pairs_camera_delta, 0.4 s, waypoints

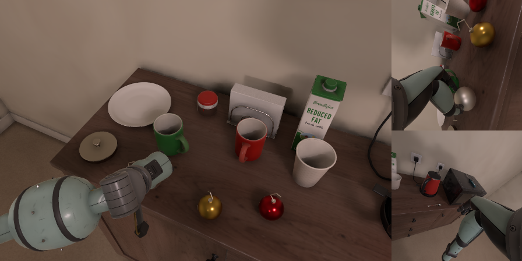R 204 273 159, 2 64 77, 95 -26 19, 96, tips 15 -12 123, 21 106 124, 4 106 125, -13 107 122. L -111 107 752, -34 18 92, -77 50 -39, 21, tips 13 -22 124, 14 -73 125, 6 -43 69, -10 -40 61. Camera 1561, -2 -64 -77

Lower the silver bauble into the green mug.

R: position x=-1 y=-2 z=+1 | L: position x=-2 y=+11 z=+15 rotation rx=+9.7 ry=+0.2 rz=+11.5 grip=-8 thumb thumb_x=+3 thumb_y=-6 thumb_z=-1 index index_x=+2 index_y=+7 index_z=-1 middle middle_x=+0 middle_y=-1 middle_z=-3 ring ring_x=+0 ring_y=-1 ring_z=-3
